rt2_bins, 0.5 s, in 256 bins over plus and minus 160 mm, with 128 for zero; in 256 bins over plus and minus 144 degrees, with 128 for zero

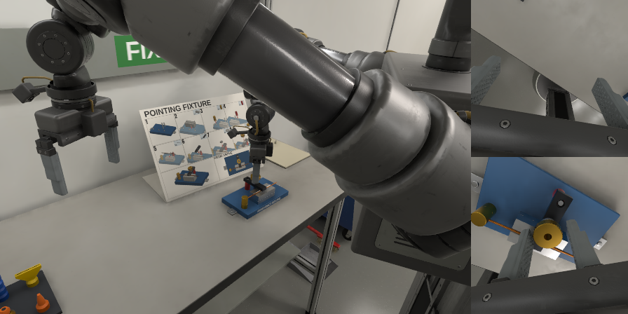R 414 -222 85, 0 0 -100, 29 -96 0, 41. L 583 247 302, 0 0 -100, 0 -100 0, 110. Base. Camera 181 582 575, 32 -83 -46, -93 -38 4

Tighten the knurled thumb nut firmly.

0 128 128 128 128 128 172 161 128 128 128 128 128 128 0 128 128 128
